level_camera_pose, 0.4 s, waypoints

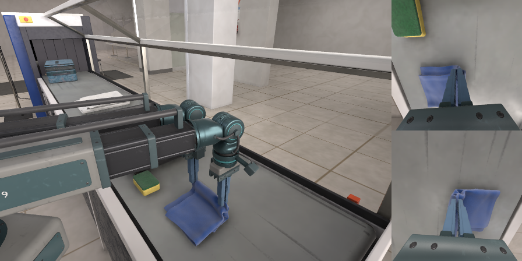R 76 464 503, 0 100 0, -77 0 -64, 5. L -12 464 610, 0 100 1, 77 -1 64, 4. Camera 529, 0 42 91, 100 1 0
R519616376500600500423500436005 L497616403500600501577499564004

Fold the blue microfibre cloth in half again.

R523616382500600500425501434006 L500616408501600501575499566004
